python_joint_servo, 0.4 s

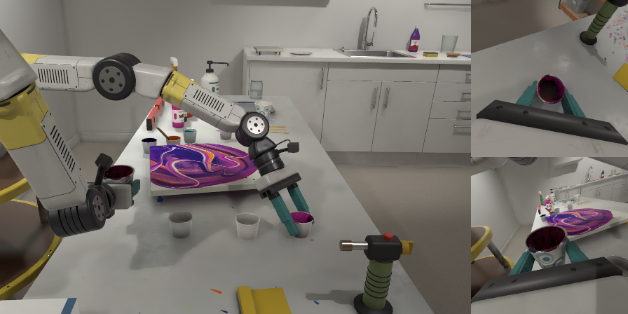R joints 32 53 13 118 60 60 14, 490 -32 114, 2 97 -26, 100 -2 1, 65. L joints -9 84 -10 34 42 37 115, 919 -59 25, 45 -46 -77, -71 -71 0, 53. Camera 732 -889 522, 3 93 -36, 100 -2 2
right.servo_j([0.555, 0.929, 0.231, 2.067, 1.050, 1.054, 0.236])
right.gripper.move(0.065)
left.servo_j([-0.155, 1.460, -0.175, 0.590, 0.724, 0.654, 2.010])
left.gripper.move(0.053)

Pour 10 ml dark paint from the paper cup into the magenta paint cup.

right.servo_j([0.552, 1.079, 0.190, 2.018, 1.047, 1.027, 0.136])
right.gripper.move(0.063)
left.gripper.move(0.051)
